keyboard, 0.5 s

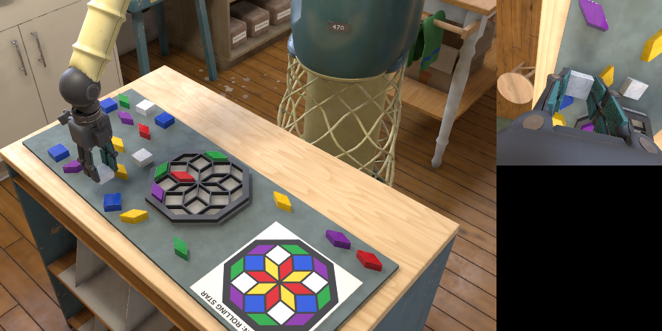R -367 906 1027, 1 100 0, 68 0 74, 40. Base. Camera 987, -1 66 75, 100 1 0

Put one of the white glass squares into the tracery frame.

> d112 r8 s3 e2 x6
